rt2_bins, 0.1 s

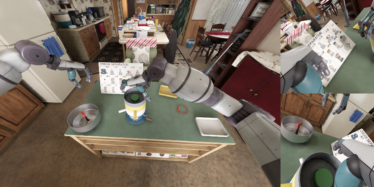R 619 34 1015, 0 0 -100, 50 87 0, 119, tips 21 -44 130, 30 159 130, 5 161 131. L 666 362 1085, 0 0 -100, -86 50 0, 47, tips 21 -24 153, 30 -91 154, 6 -92 154. Base. Head 0 45. Camera 191 0 1458, 71 0 -71, 0 -100 0

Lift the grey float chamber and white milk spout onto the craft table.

0 128 128 126 128 128 128 0 128 128 128 128 128 128 128 128 128 128 128 128 128 128 128 155 128 128 128 128 128 128 128 128 128 128 128 128 128 128
